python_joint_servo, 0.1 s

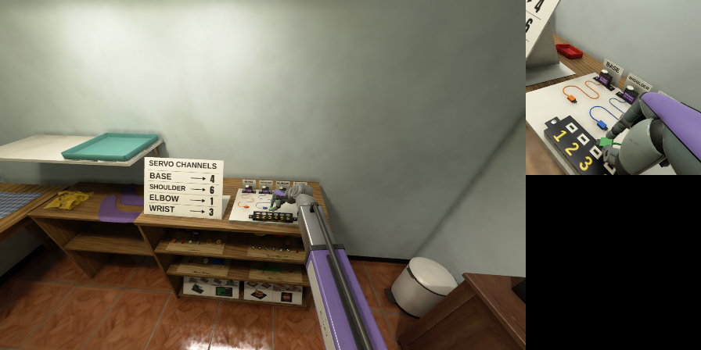R joints -19 95 134 27 -58 -11, 698 330 76, -11 33 -94, 87 48 7, 0, tips 13 37 121, 17 58 122, 7 32 70, -8 28 64, -17 31 57. Torso joints 555. Base. Camera 42 196 705, 81 23 -55, 27 -96 0
arm.servo_j([-0.329, 1.649, 0.134, 0.467, -1.005, -0.192])
arm.gripper.move(0.000)
arm.move_thumb(0.013, 0.037, 0.121)
arm.move_index(0.017, 0.058, 0.122)
arm.move_middle(0.007, 0.032, 0.070)
arm.move_ring(-0.008, 0.028, 0.064)
arm.move_little(-0.017, 0.031, 0.057)
torso.move(0.555)
base.move(0.000, 0.000, 0.000)

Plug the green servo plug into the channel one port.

arm.servo_j([-0.371, 1.659, 0.117, 0.455, -0.918, -0.507])
arm.move_thumb(0.021, 0.068, 0.104)
arm.move_index(0.022, 0.027, 0.107)
arm.move_ring(-0.008, 0.028, 0.063)
arm.move_little(-0.016, 0.031, 0.057)
